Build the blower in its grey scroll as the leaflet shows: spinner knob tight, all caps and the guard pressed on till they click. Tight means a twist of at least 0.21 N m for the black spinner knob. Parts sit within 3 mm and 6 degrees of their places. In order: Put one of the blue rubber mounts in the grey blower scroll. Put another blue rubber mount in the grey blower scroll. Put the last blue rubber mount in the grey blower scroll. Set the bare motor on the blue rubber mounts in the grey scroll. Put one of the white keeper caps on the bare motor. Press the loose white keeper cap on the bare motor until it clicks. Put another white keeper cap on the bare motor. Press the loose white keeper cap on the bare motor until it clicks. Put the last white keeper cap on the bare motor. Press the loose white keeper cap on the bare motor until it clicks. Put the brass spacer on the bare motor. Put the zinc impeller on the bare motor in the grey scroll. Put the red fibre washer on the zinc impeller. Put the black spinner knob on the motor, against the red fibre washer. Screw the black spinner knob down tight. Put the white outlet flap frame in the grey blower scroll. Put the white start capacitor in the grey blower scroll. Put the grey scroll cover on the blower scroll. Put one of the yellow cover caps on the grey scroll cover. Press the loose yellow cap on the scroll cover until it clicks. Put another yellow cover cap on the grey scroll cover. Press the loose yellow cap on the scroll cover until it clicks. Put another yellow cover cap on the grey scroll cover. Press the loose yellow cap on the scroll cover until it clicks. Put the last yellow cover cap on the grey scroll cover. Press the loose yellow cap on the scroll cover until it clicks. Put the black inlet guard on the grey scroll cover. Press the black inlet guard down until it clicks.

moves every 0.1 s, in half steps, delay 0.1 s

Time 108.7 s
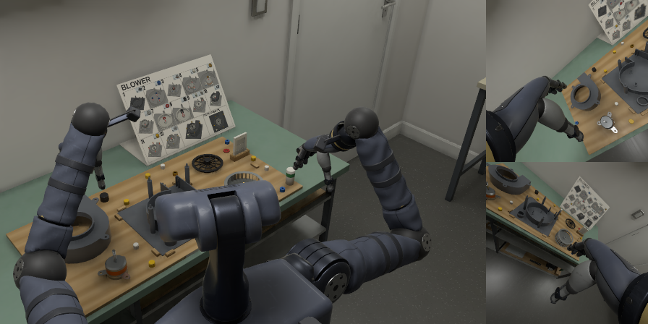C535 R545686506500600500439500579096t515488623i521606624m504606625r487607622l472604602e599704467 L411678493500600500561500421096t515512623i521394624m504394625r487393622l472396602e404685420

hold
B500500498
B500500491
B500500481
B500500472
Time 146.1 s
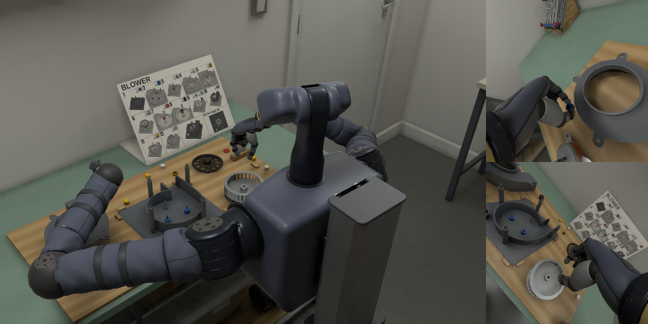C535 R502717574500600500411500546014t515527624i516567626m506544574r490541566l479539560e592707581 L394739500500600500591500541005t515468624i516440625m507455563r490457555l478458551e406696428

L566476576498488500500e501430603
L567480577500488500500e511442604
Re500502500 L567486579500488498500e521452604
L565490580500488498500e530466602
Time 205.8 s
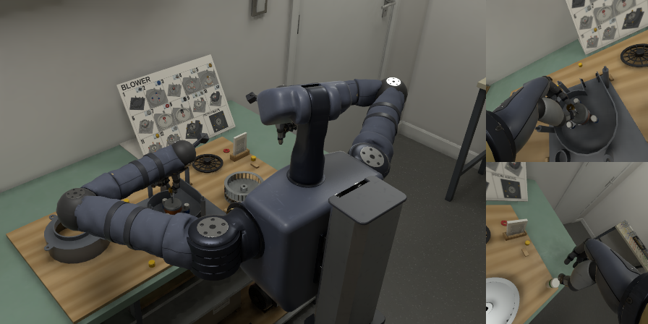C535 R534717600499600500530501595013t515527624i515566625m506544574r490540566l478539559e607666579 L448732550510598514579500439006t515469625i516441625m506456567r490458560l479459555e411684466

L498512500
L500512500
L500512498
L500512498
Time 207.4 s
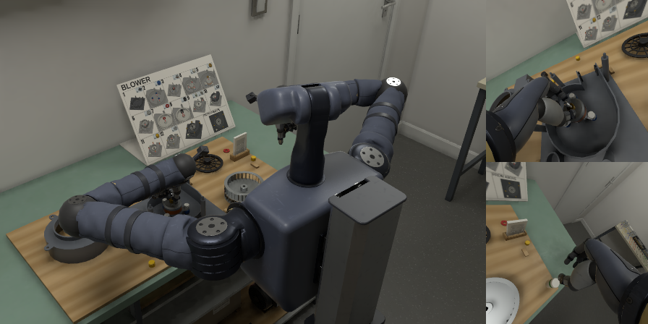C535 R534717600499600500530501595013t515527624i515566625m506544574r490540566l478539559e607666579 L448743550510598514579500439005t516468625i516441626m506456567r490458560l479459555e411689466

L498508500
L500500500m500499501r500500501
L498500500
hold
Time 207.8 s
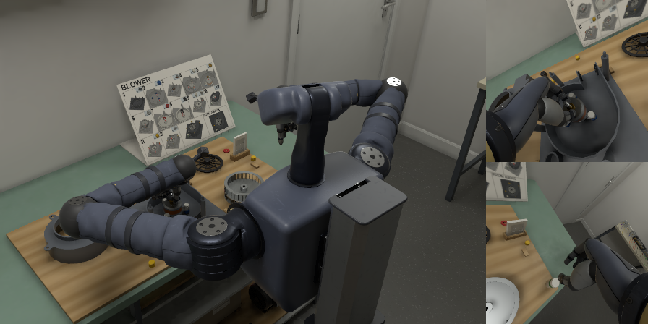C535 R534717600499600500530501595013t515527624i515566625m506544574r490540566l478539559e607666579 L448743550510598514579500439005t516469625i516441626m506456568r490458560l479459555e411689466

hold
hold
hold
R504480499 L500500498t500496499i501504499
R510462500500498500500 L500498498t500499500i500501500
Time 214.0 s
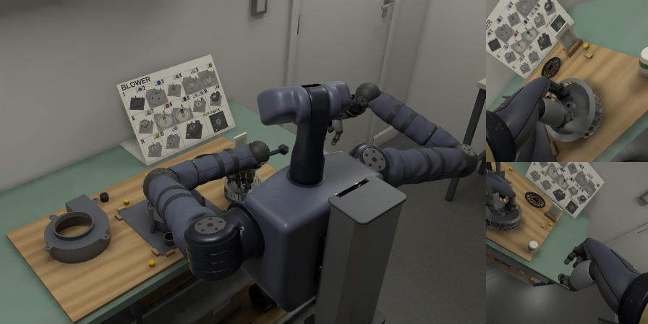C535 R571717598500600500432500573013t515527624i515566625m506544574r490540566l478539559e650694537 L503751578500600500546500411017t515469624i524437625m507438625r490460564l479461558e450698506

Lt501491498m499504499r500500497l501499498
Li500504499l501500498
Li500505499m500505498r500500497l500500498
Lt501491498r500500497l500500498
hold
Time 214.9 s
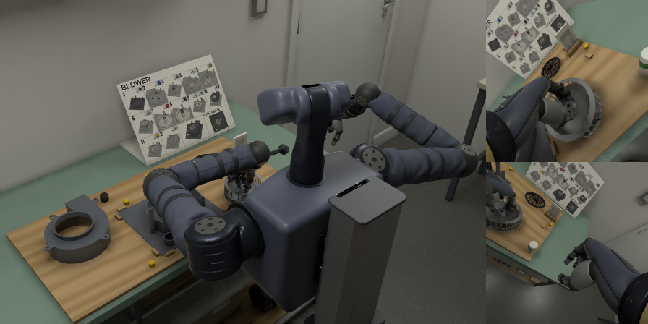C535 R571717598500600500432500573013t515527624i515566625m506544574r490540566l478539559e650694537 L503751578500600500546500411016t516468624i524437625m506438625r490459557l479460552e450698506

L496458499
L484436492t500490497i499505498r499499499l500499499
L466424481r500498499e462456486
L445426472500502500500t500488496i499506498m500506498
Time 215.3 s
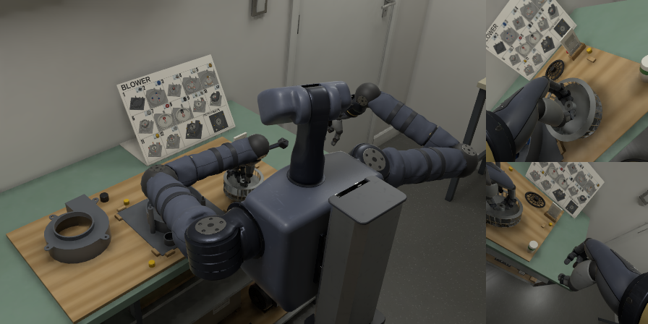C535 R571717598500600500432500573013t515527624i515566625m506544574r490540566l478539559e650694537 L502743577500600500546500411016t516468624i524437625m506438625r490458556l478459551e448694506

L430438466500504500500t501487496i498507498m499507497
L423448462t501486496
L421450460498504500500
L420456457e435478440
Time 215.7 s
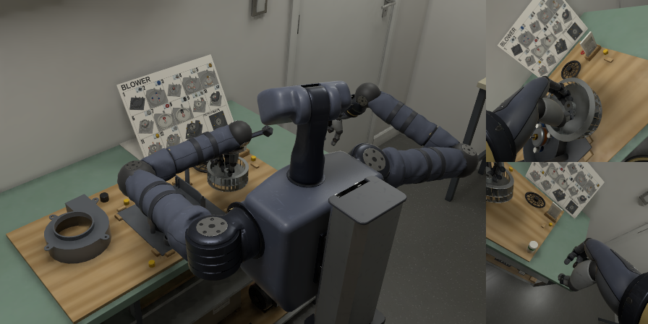C535 R571717598500600500432500573013t515527624i515566625m506544574r490540566l478539559e650694537 L488729570500600500545500410015t515468624i524437625m506438625r490457556l478458551e435687498

L416464456500504502500e434478432
L414470456500504502500e438484427
L414476456500504500500e445490424
L414484458500504500500e448496419
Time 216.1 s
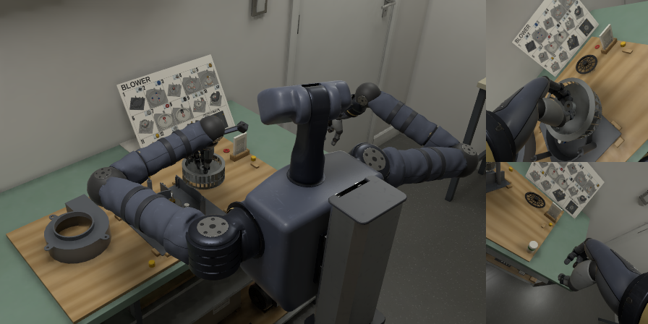C535 R571717598500600500432500573013t515527624i515566625m506544574r490540566l478539559e650694537 L470721561500600500542500409015t515468624i523437625m505438625r490457556l478458551e421683484

L415492460500504500500
L431520464
L451546473498502500500
L475554485
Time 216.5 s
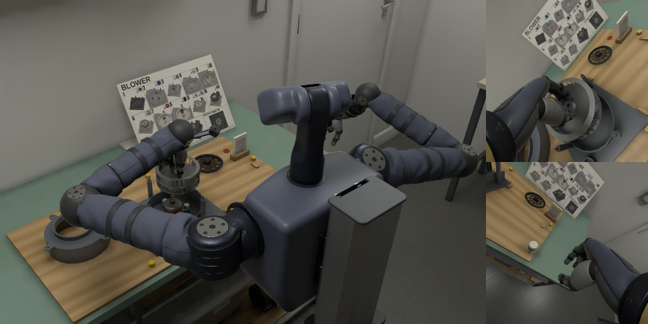C535 R571717598500600500432500573013t515527624i515566625m506544574r490540566l478539559e650694537 L453721552500600500539500408015t515468624i523437625m505438625r490457556l478458551e411684467

L493544496
L500522500
L500506500
hold
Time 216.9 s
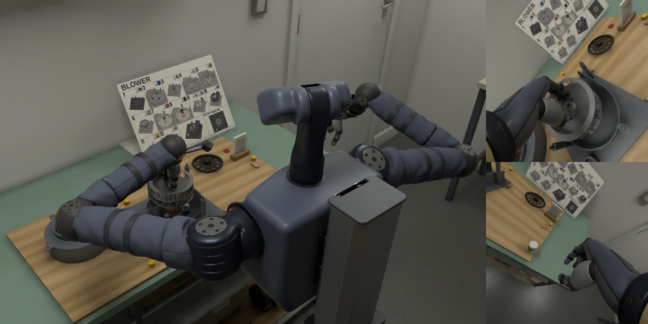C535 R571717598500600500432500573013t515527624i515566625m506544574r490540566l478539559e650694537 L449730551500600499539499408015t515468624i523437625m505438625r490457556l478458551e410689463

hold
L500502498t500487496
L501506496
L499508496
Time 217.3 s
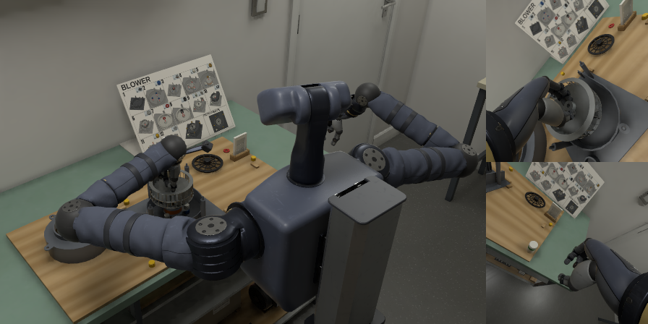C535 R571717598500600500432500573013t515527624i515566625m506544574r490540566l478539559e650694537 L449731550500600499539499408015t515468624i523437625m505438625r490457556l478458551e410690463

L499510498
L499512498
L499512498
L499510498
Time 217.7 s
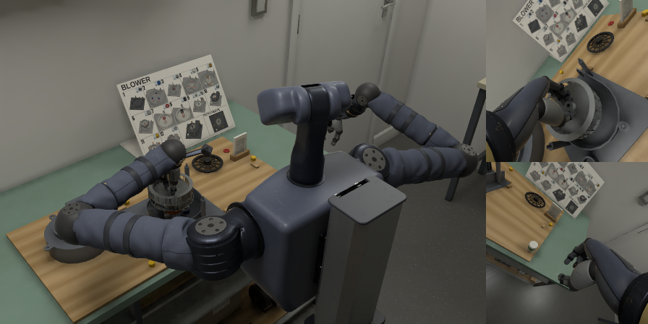C535 R571717598500600500432500573013t515527624i515566625m506544574r490540566l478539559e650694537 L449733550500600499539499408015t515468624i523437625m505438625r490457556l478458551e410691462

L500510500
L500510500
L498510500
L499512498
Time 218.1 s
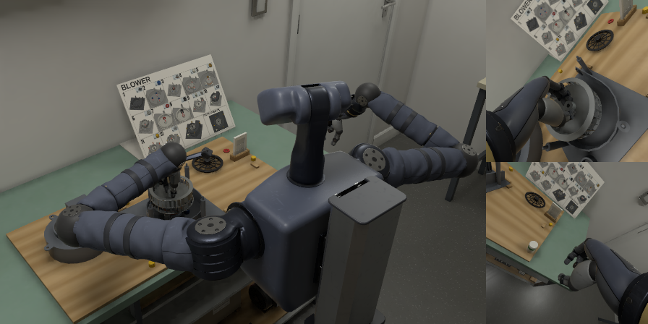C535 R571717598500600500432500573013t515527624i515566625m506544574r490540566l478539559e650694537 L449736550500600499539499408015t515468624i523437625m505438625r490457556l478458551e410692462

L499512498e497498495
L499512498
L499518498500500500500
L498500500
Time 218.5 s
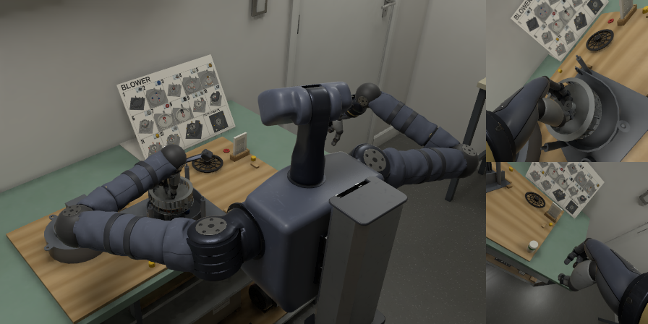C535 R571717598500600500432500573013t515527624i515566625m506544574r490540566l478539559e650694537 L449736550500600501539501408015t515468624i523437625m505439625r490457556l478458551e410692461

hold
hold
hold
hold
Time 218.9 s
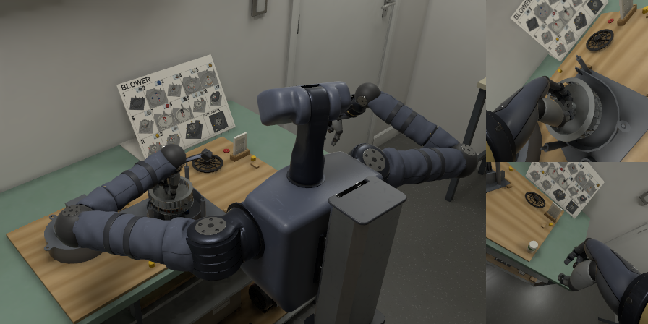C535 R571717598500600500432500573013t515527624i515566625m506544574r490540566l478539559e650694537 L449736550500600500539500408015t515468624i523437625m505439625r490457556l478458551e410692461

hold
L499502498t499487495m501507497
L499506498
L499510498
L500516498
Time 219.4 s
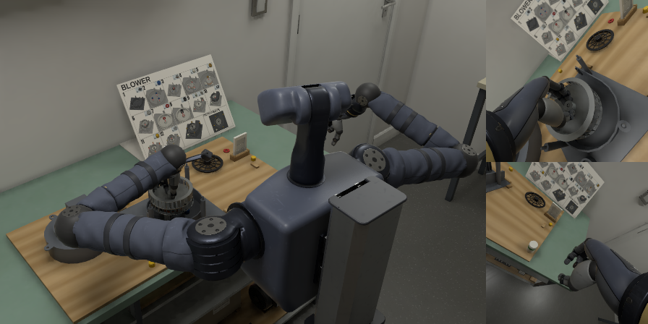C535 R571717598500600500432500573013t515527624i515566625m506544574r490540566l478539559e650694537 L449736550500600501539501408015t515468623i524437625m506438625r490457556l478458551e410692461

L500520498
L500520500
L500510498
L500506498
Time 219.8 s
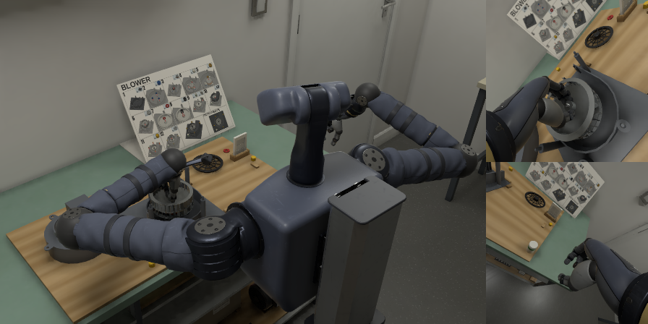C535 R571717598500600500432500573013t515527624i515566625m506544574r490540566l478539559e650694537 L449740550500600500539500408015t514468623i524437625m507438625r490457556l478458551e410694461

hold
L499502498499500498500
hold
hold
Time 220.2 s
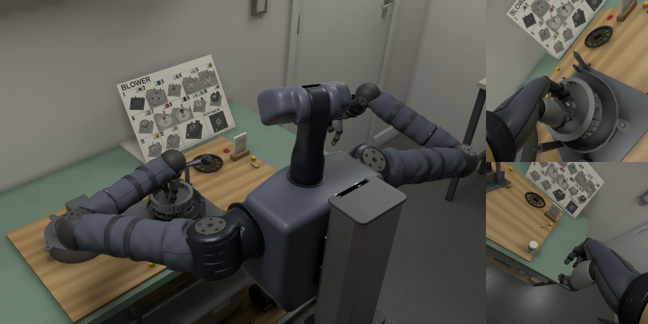C535 R571717598500600500432500573013t515527624i515566625m506544574r490540566l478539559e650694537 L449740550501600500539500408015t514468623i524437625m507438625r490457556l478458551e410694461

Lt501487497
Rt500498500i500504501
Rt500488502i499515502
Rt500474502i499528502
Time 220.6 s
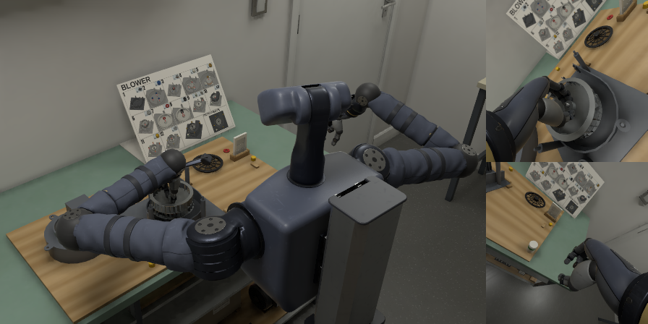C535 R571717598500600500432500573015t515526624i515568626m506544574r490540566l478539559e650694537 L449740550501600500539499408015t515468624i524437625m507438625r490457556l478458551e410694461

Rt500468500i500531499
Rt500472497i501524496
hold
hold
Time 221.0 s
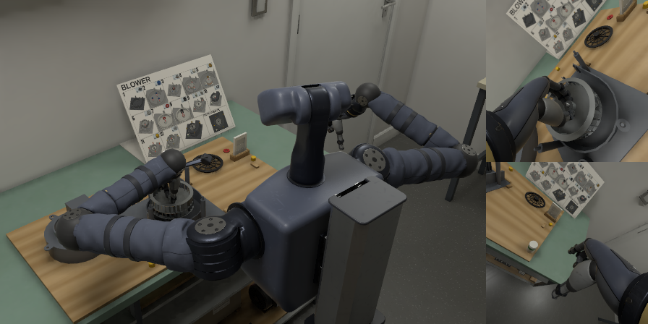C535 R571717598500600500432500573068t515490624i515603625m506544574r490540566l478539559e650694537 L449740549501600500539499408015t515468624i524437625m507438625r490457556l478458551e410694461

hold
hold
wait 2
R493478502t500509501i500496501 L500502500t501490497i499506499m500506498
R482462508500498500500t500516501i500488501 L500500500t500497499i500502499m500502499
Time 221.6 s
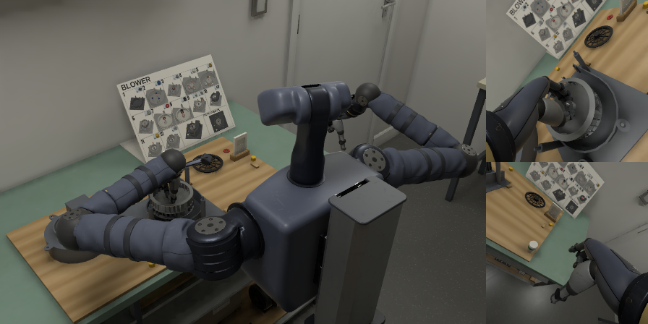C535 R571717598500600500432500573071t515488623i515604624m506544574r490540566l478539559e650694537 L449740549501600500539499408015t515468624i524437625m507438625r490457556l478458551e410694461

R452472525500488500500t500515499i500488501 Lt500501500i500499500m500499500
R424494541500478500500t500512493i500492499 L498496500t500502500i500498500m500498500
R407512549500474500500t501512485i500491489 L498480500t500503500i499497500m500497500
R403520548500474500500t501510485i500489484 L497462497500502500500t500504500i500496500m500496500
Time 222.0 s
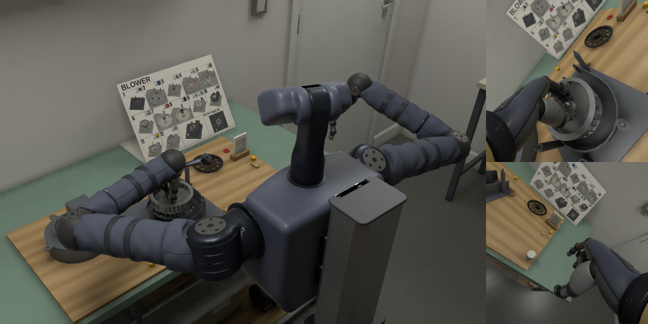C535 R561712603500600500426500567047t515506622i515591626m506544574r490540566l478539559e645687548 L449740549501600500539499408019t515469624i524435625m507436625r490457556l478458551e410694461

R405524549500474500500t501511489i501490484 L484448490500508500500t500507500i500494500m500494500r500502504l500502504
R405524549502476500500t500505495i501491491 L470444480500516500500i500496500m500495500r500501503l500501503
R405524549501476502500t500504498i500497497e424458566 L451446471500524500500r500502507l501502506
R407524549501474502500t500503499i500497499 L439450464500530500500r500501504l500500503
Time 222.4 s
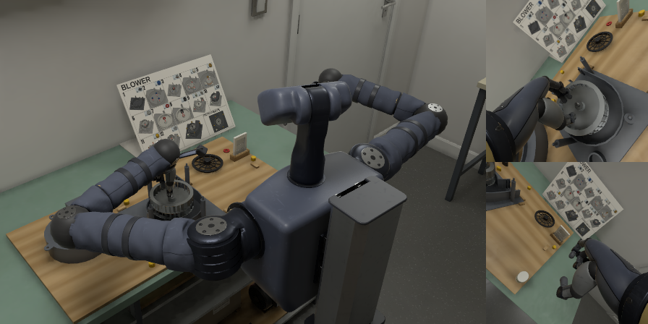C535 R541717614501600499415501552027t516519607i516577608m506544574r490540566l478539559e631677565 L445730547501600499533499406031t515476624i524429625m507430625r490458559l478460554e408689457

R409522549501474502500t500502499i500498499 L432450460500532500500r500500504l500500503
R409522549502476500500t501507499i501492498m500500498r500500498l501500498 L434452461500532500500r500500502l500500502
R409520551502476500500t500499500i500498500m500499500r500501500l501500500 L435452463500532500500r500500502
R407522551501474502500t501506499i501493498m500500498r500500499l500500499e393498541 L437456464500532500500r500500502e497482446
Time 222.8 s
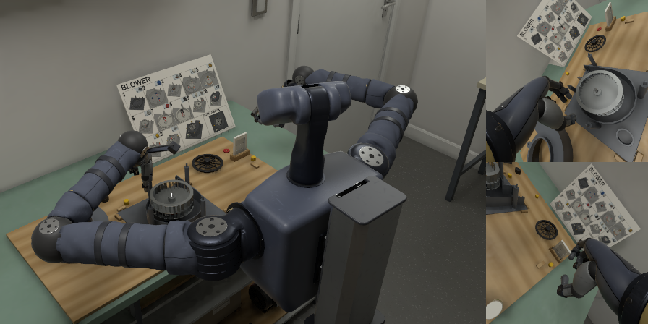C535 R521722624501600499406501535021t516522606i517572607m506544574r490540566l479539559e612670578 L431719539500600499511499401033t515477624i524429625m507429625r490459563l478460558e405685441

R407526551501474502500t500498501i499502501m500500501r500500501l500500501 L445474466500528500500r500500502l501500501e499488454
R409528551502474500500l500500501 L457494473500524500500r500501501
R416546549502474500500t500497501 L475514484500514500500r500501501
R425566543502476500500i500501500 L489526493
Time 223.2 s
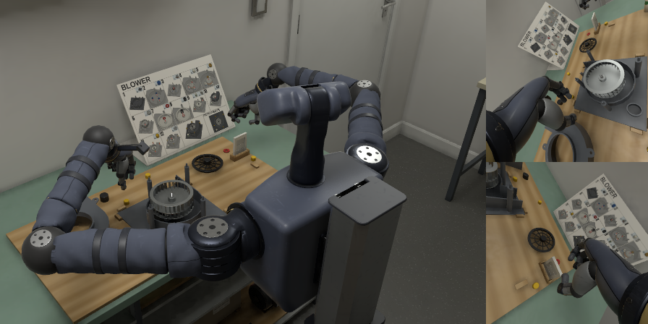C535 R501727636500600499401501516019t517523606i517570607m506544573r490540566l479539559e586672586 L420713532500600500489500401033t515477624i524429625m507429625r490459566l479460559e404682432

R447582530502486500500 L496520499
R468588519
R487574511
R495554505
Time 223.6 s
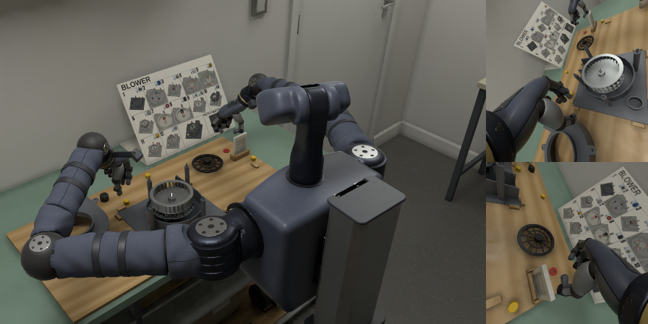C535 R488745643500600499400501504020t517522607i517571607m506544574r490540566l479539560e562687586 L418717531500600500488500401033t515477624i524429625m507429625r490460566l479460559e405684430

R500528502
R500510500500500500500
hold
hold
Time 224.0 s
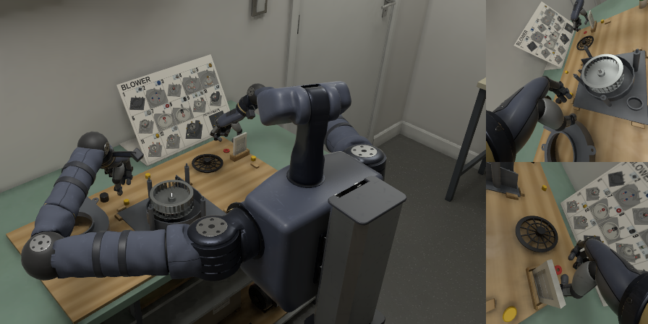C535 R487751643500600500400500505020t517522607i517571607m506544574r490540566l479539560e561689586 L418717531500600500488500401033t515477624i524429625m507429625r490460566l479460559e405684430

R500516500
R500532500500498500500
R498540500
R498534500
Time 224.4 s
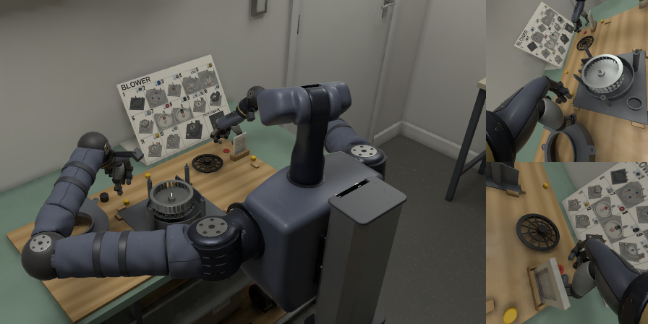C535 R487754643500600500400500504020t517522607i517571607m506544574r490540566l479539560e560691585 L418717531500600500488500401033t515477624i524429625m507429625r490460566l479460559e405684430

R499532498
R500526500
R500516500
Re498494500
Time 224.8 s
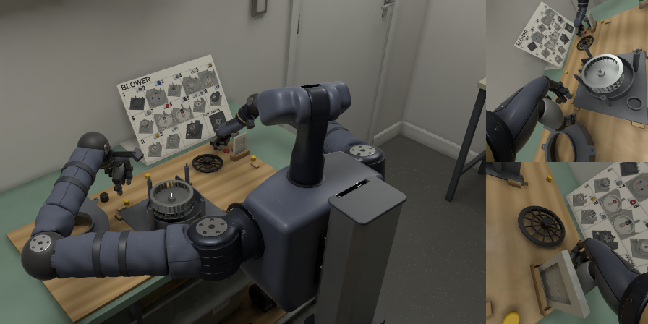C535 R487761643500600499400500504020t517522607i517571607m506544574r490540566l479539560e557696584 L418717531500600500488500401033t515477624i524429625m507429625r490460566l479460559e405684430

Ri500501501
hold
hold
Rt501504500i500497501
Rt500505500i500496501
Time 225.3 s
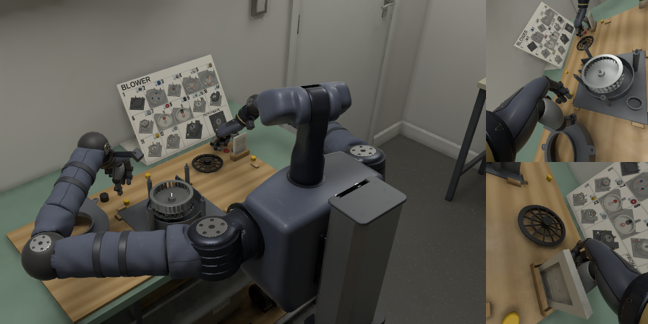C535 R487761643500600500400500504020t517522606i517571607m506544574r490540566l479539560e556695584 L418717531500600500488500401033t515477624i524429625m507429625r490460566l479460559e405684430

Ri500496501
Rt500503500i500495500
R502504499i500495500 L502500500
Rt501502500
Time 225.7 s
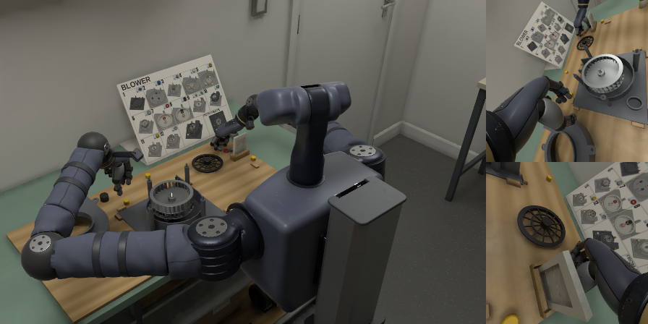C535 R487761643500600500400500504013t517527606i517567607m506544574r490540566l479539560e556695584 L418717531500600500488500401033t515477624i524429625m507429625r490460566l479460559e405684430

Rt501502500i501496501
Rt501503500i501496501
Rt500500499i500499500
Rt500502498i500498498m500500497r500500497l500500497
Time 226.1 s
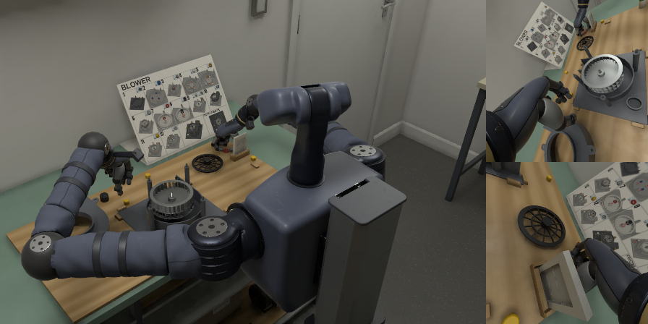C535 R487761643500600500400500504010t518529607i518563608m506544574r490540566l479539560e556695584 L418717531500600500488500401033t515477624i524429625m507429625r490460566l479460559e405684430

Rl501500497
R500496500500500500500t500504499i500496499m500500497r500500497
R501478502m500500497r500500497l501501498
R501456502i501495499m500500497l500500498
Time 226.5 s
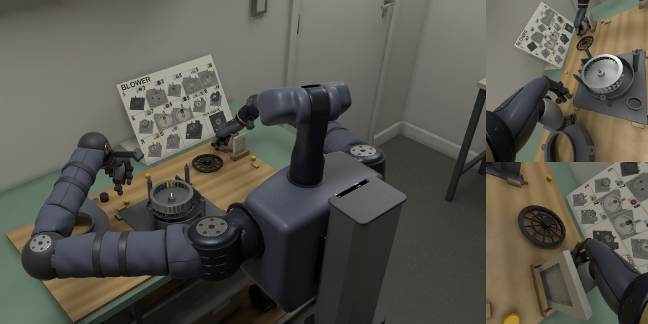C535 R487759643500600500400500504009t518529606i518563608m506544570r490540562l479539556e557694584 L418717531500600500488500401033t515477624i524429625m507429625r490460566l479460559e405684430

R499428496m500500497r500500497l500500498
R496408484i501495498m500500497r500500497l500500498
R486406464500498500500e543436511
R478418441500496500500m500501497r500501498l500501498
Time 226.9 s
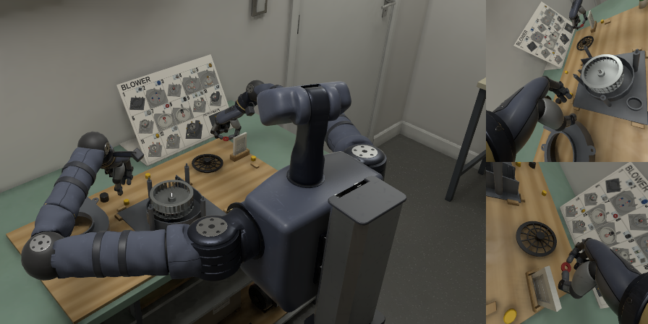C535 R485742639500600500400500503009t518530607i518563608m506544566r490540559l479540554e565683587 L418717531500600500488500401033t515477624i524429625m507429625r490460566l479460559e405684430

R470444422500494500500
R463470408500492500500
R461484402498490500500r499502499l500501500e513472499
R459490401498492500500e500470498
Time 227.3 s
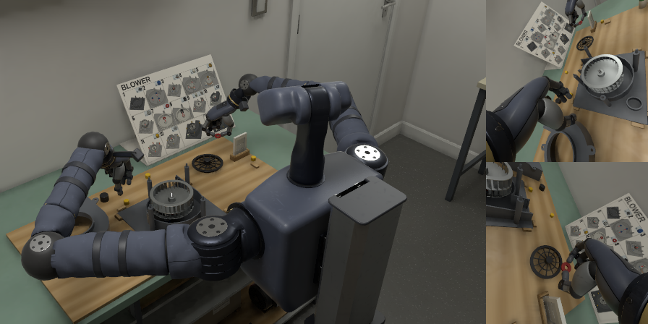C535 R479734623500600501400500498010t518530607i518563608m506545564r490541558l479541552e571676587 L418717531500600500488500401033t515477624i524429625m507429625r490460566l479460559e405684430

R457490401500492500500
R459490399500492500500
R459488401498492500500
R459490401498492500500e475474494
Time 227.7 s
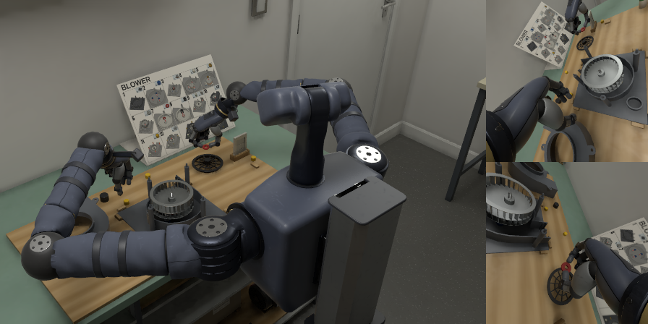C535 R469731599500600500400500492010t518530607i518563608m506545564r490542557l478541552e569669586 L418717531500600500488500401033t515477624i524429625m507429625r490460566l479460559e405684430

R458492403500492500500e467470492
R458494403500492500500e463476491
R461494400498492500500e460474488
R461492400500492500500e454472484
